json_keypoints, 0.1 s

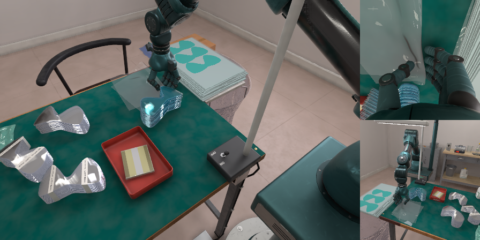R 677 133 18, 0 3 -100, 0 -100 -3, 22, tips 0 -22 144, 35 17 146, 12 17 146, -12 20 146, -35 17 146. Camera 52 489 559, 57 -40 -72, -58 -82 -1
{"arm": {"points": [676.7, 129.5, 138.4, 677.0, 154.0, 19.1, 677.0, 112.0, 17.8], "thumb": [0.0, -21.8, 144.2], "index": [34.5, 17.1, 146.1], "middle": [11.5, 17.2, 146.0], "ring": [-11.5, 19.7, 145.9], "little": [-34.5, 17.2, 145.9]}}

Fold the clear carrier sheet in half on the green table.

{"arm": {"points": [673.6, 124.9, 136.4, 673.7, 139.2, 16.8, 673.7, 118.0, 16.1], "thumb": [0.0, -6.3, 138.3], "index": [34.5, 10.5, 144.5], "middle": [11.5, 11.9, 144.5], "ring": [-11.5, 14.8, 144.3], "little": [-34.5, 11.5, 144.3]}}
